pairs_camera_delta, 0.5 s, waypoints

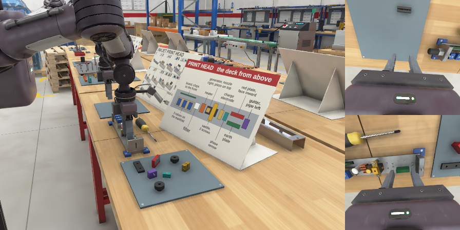R -152 63 939, 0 94 34, 37 31 -87, 45. L -291 -90 1263, 0 94 34, 37 31 -87, 36. Base. Camera 1329, 0 -94 -34

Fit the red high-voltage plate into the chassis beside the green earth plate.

R: position x=+33 y=-22 z=-53 rotation rx=+0.2 ry=+14.1 rz=+5.0 grip=+7 | L: position x=+0 y=+0 z=+0 | base forward=+0 left=+0 turn_left=+0.0
